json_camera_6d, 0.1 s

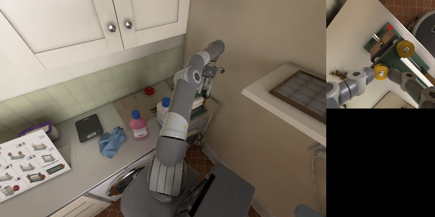R 320 -174 990, -3 72 69, -29 65 -70, 20, tips 0 -22 175, 30 96 176, 0 21 178, -30 94 176. Base. Head -49 49. Camera 862, 0 -65 -76
{"arm": {"position": [0.320, -0.174, 0.990], "rotation": [0.955, 0.222, -0.195, -0.294, 0.654, -0.697], "gripper": 0.020, "thumb": [0.000, -0.022, 0.175], "index": [0.030, 0.096, 0.176], "middle": [0.000, 0.021, 0.178], "ring": [-0.030, 0.094, 0.176]}, "base": [0.000, 0.000, 0.000], "head": [-0.849, 0.860]}

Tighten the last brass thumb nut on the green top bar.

{"arm": {"position": [0.321, -0.172, 0.992], "rotation": [0.749, 0.504, -0.430, -0.659, 0.498, -0.564], "gripper": 0.002, "thumb": [0.000, -0.014, 0.172], "index": [0.030, 0.095, 0.176], "middle": [0.000, 0.005, 0.172], "ring": [-0.030, 0.095, 0.176]}, "base": [0.000, 0.000, 0.000], "head": [-0.847, 0.861]}
